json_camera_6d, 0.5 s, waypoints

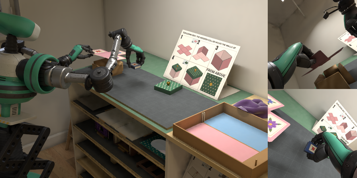R 0 -138 2056, 1 91 42, 78 -27 56, 38, tips 15 19 124, 21 72 126, 4 72 125, -12 73 122, -28 68 109. L -247 -209 2167, 77 4 64, -28 92 27, 0, tips 15 -39 124, 21 -52 126, 5 -51 124, -12 -50 121, -28 -49 109. Base. Camera 872, -2 -91 -42
{"right": {"position": [0.000, -0.138, 2.056], "rotation": [-0.622, -0.325, 0.713, 0.783, -0.270, 0.560], "gripper": 0.038, "thumb": [0.015, 0.019, 0.124], "index": [0.021, 0.072, 0.126], "middle": [0.004, 0.072, 0.125], "ring": [-0.012, 0.073, 0.122], "little": [-0.028, 0.068, 0.109]}, "left": {"position": [-0.247, -0.209, 2.167], "rotation": [0.581, 0.382, -0.718, -0.276, 0.923, 0.268], "gripper": 0.000, "thumb": [0.015, -0.039, 0.124], "index": [0.021, -0.052, 0.126], "middle": [0.005, -0.051, 0.124], "ring": [-0.012, -0.050, 0.121], "little": [-0.028, -0.049, 0.109]}, "base": [0.000, 0.000, 0.000]}

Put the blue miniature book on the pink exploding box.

{"right": {"position": [0.000, -0.138, 2.056], "rotation": [-0.621, -0.325, 0.713, 0.783, -0.270, 0.560], "gripper": 0.023, "thumb": [0.015, 0.038, 0.120], "index": [0.020, 0.061, 0.123], "middle": [0.004, 0.066, 0.124], "ring": [-0.013, 0.070, 0.121], "little": [-0.028, 0.068, 0.109]}, "left": {"position": [-0.246, -0.165, 2.189], "rotation": [0.571, 0.396, -0.719, -0.286, 0.917, 0.278], "gripper": 0.001, "thumb": [0.015, -0.051, 0.120], "index": [0.020, -0.042, 0.123], "middle": [0.005, -0.047, 0.122], "ring": [-0.012, -0.048, 0.120], "little": [-0.028, -0.049, 0.109]}, "base": [0.000, 0.000, 0.000]}
